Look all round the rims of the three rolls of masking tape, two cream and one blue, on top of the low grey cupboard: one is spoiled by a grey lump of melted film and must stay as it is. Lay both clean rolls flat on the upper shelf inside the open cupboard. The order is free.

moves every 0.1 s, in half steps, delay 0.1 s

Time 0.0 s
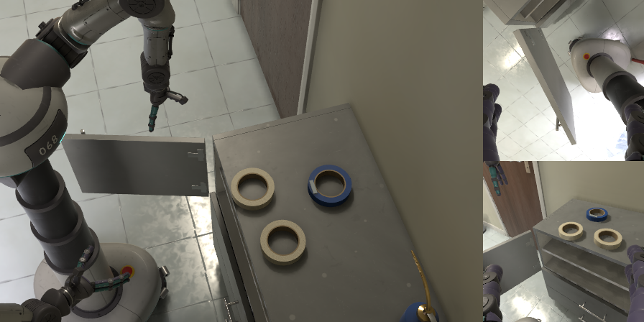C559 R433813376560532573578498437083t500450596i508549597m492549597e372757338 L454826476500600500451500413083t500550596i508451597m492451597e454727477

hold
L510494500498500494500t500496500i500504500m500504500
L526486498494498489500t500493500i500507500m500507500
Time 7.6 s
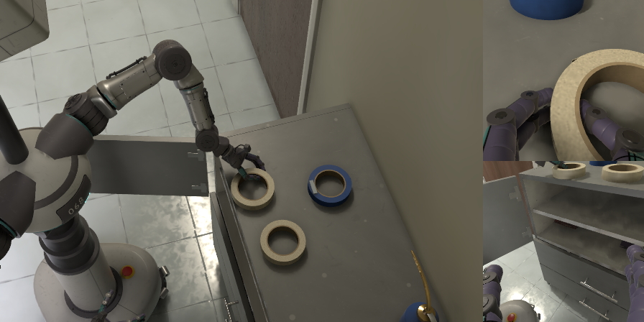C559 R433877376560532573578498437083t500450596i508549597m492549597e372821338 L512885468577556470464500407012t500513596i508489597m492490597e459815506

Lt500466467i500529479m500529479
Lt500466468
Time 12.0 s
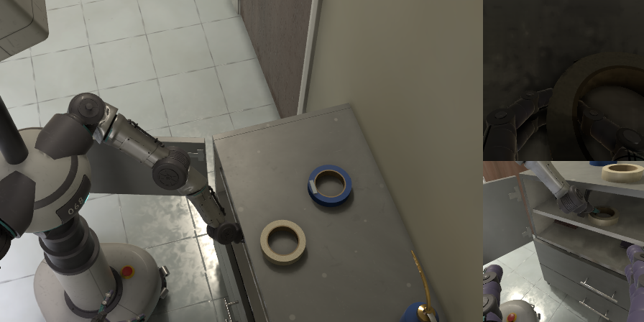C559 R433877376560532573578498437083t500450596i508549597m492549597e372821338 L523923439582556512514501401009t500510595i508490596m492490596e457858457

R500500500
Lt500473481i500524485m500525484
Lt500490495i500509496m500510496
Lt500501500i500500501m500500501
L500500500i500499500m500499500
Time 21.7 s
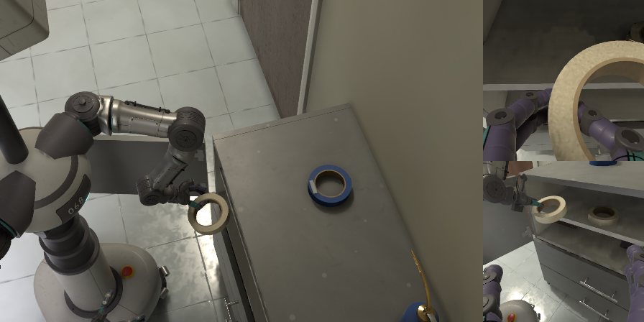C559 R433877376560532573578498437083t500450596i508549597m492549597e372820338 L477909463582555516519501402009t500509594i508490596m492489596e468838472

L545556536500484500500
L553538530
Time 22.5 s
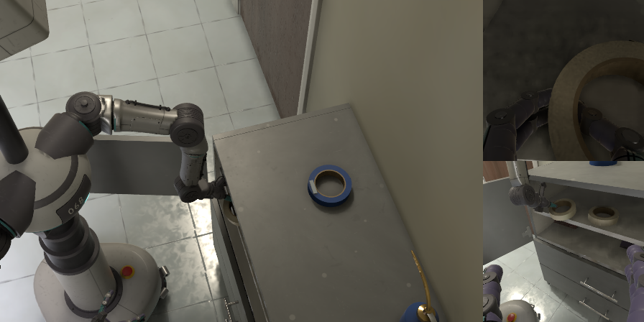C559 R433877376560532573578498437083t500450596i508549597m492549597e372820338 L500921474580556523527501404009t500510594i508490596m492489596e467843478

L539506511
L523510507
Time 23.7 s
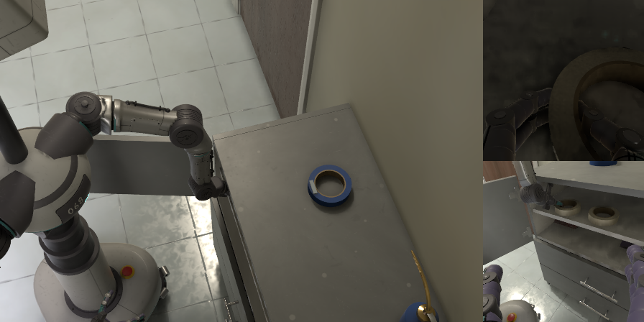C559 R433877376560532574578498437083t500450596i508549597m492549597e372821338 L508923476580556523527501404010t500511595i508489597m492489596e466845479

L496494501505500486500t500500499i500500499
L492488499508500474500t500502500i500498500m500498499
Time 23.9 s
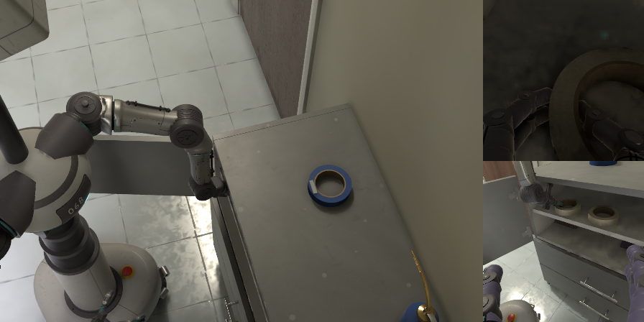C559 R433877376560532573578498437083t500450596i508549597m492549597e372821338 L508923476580556523527501404014t500512595i508488597m492487597e466845479

L490484497509500465500t500507500i500492499m500493499
L490486497509500465500t500513501i500489500m500489500
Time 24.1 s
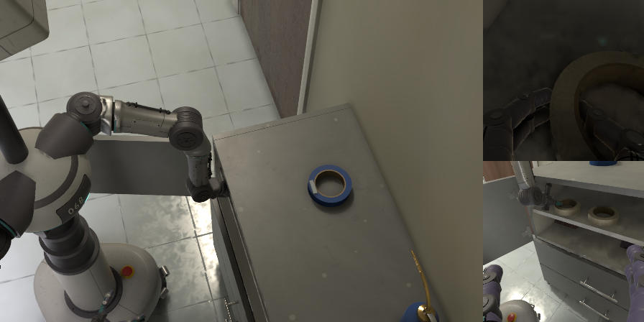C559 R433877376560532573578498437083t500450596i508549597m492549597e372820338 L507922476583550524527501404015t500513595i508487597m492487597e466847477

L490488497507500467500t500514501i500487500m500488500
L486488495507500469500t500513501i500488500m500488501
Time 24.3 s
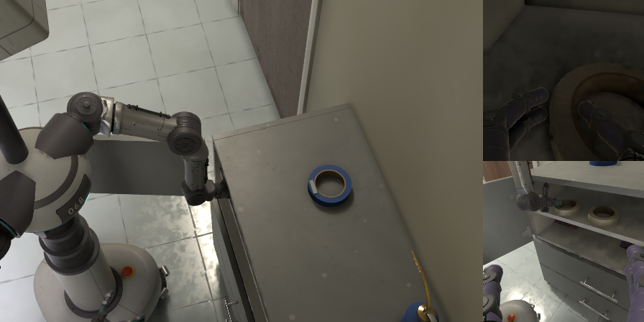C559 R433877376560532573578498437083t500450596i508549597m492549597e372820338 L506920476590535526527501404025t500518595i508482597m492482596e465850476

L474488492t500512500i500488500m500488500
L459490489500500497500t500512500i500488500m500488500
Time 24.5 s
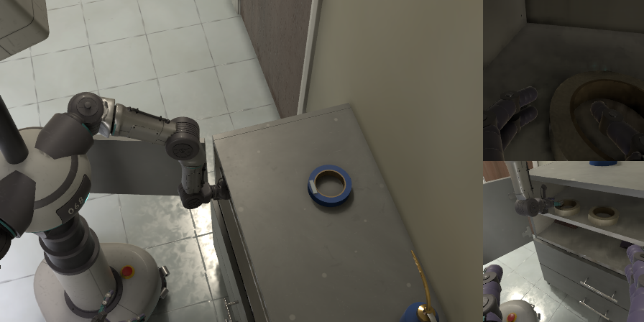C559 R433877376560532573578498437083t500450596i508549597m492549597e372820338 L506919476593527526527500404037t500525596i508476597m492477596e463853474

L438486485499502508500t500512500i500488500m500488500
L420482479497504515500t500512500i500488500m500488500
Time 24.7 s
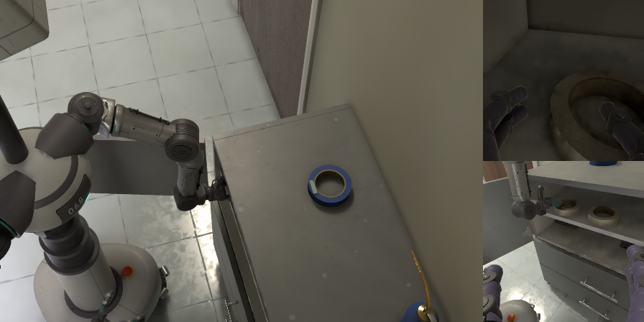C559 R433877376560532573578498437083t500450596i508549597m492549597e372820338 L501917475594523527527500404054t500534596i508468597m492468597e464853474

L410474476494504522500t500512500i500488500m500488500
L409468474494506525500t500509500i500490500m500490500
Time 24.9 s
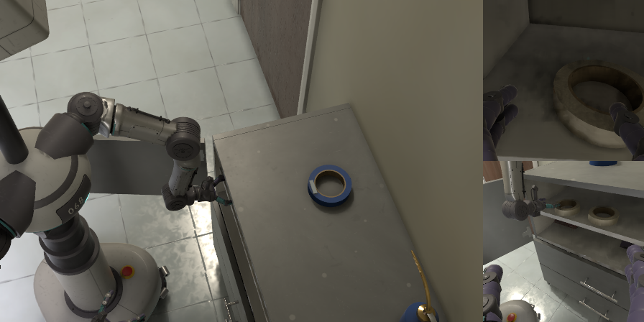C559 R433877376560532573578498437083t500450596i508549597m492549597e372820338 L492916472593528525526500403069t500541596i508461597m492461597e465851473

L415468475494506525500
L424472478494506522500
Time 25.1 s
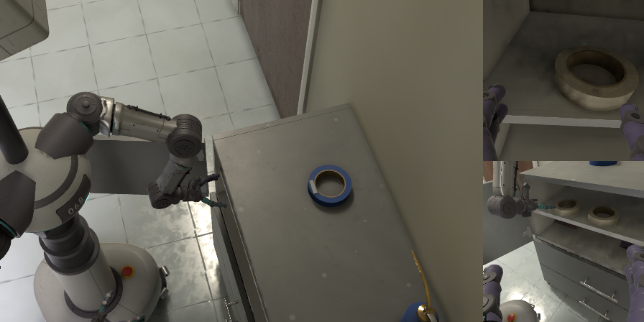C559 R433877376560532574578498437083t500450596i508549597m492549597e372820338 L483912469590537522524500403083t500548596i508453597m492453597e466847473

L443480486496504518500
L463486491497502512500
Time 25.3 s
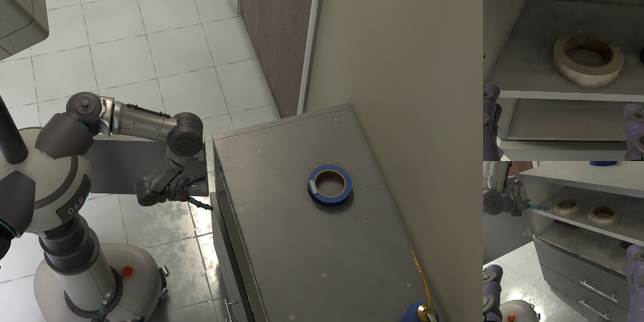C559 R433877376560532574578498437083t500450596i508549597m492549597e372820338 L474910467587545520522500402083t500550596i508451597m492451597e466845473

L482494496
L494498499
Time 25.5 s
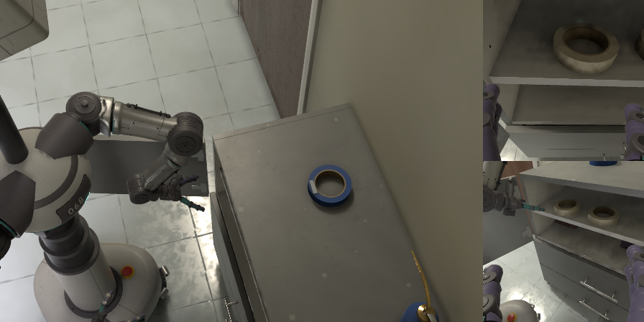C559 R433877376560532574578498437083t500450596i508549597m492549597e372820338 L471908466585549519521500402083t500550596i508451597m492451597e466844473

hold
hold
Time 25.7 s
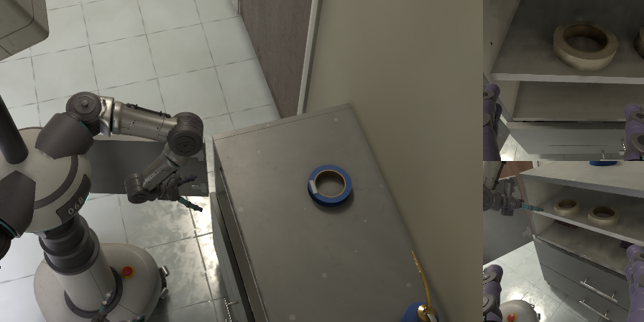C559 R433877376560532574578498437083t500450596i508549597m492549597e372820338 L469908466585550518521500402083t500550596i508451597m492451597e466844473

hold
hold
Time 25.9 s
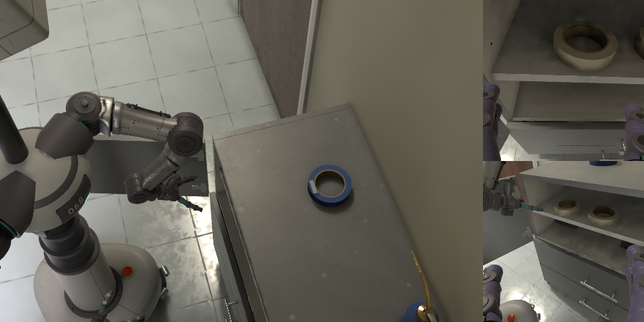C559 R433877376560532573578498437083t500450596i508549597m492549597e372820338 L469908466585550518521500402083t500550596i508451597m492451597e466844473

hold
hold
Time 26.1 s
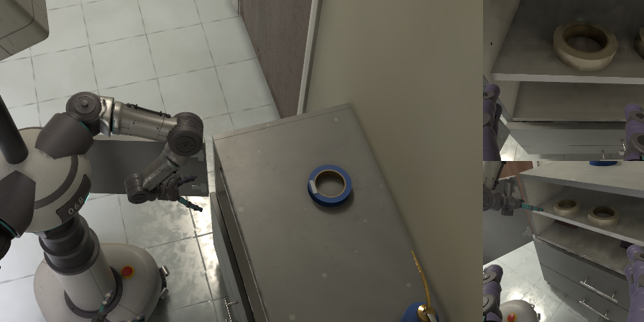C559 R433877376560532573578498437083t500450596i508549597m492549597e372820338 L469908466585550518521500402083t500550596i508451597m492451597e466844473

hold
hold
